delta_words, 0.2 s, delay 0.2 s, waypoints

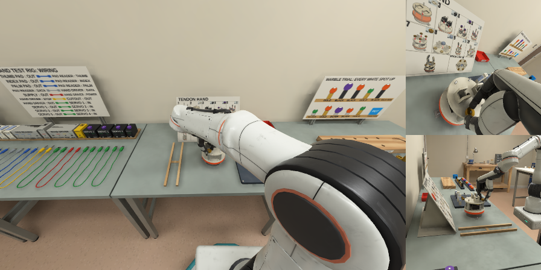R 34 508 519, 4 100 2, 77 -4 63, 5, tips 21 47 175, 23 85 177, 9 63 90, -14 60 80, -31 59 73. Base. Camera 620, 0 62 78, 100 0 0

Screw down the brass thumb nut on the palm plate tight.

R down 1 tipaway 2 cw 47 tipleft 1 close 5t503517495i502484495m500501498r500501500l501500500 B500500500
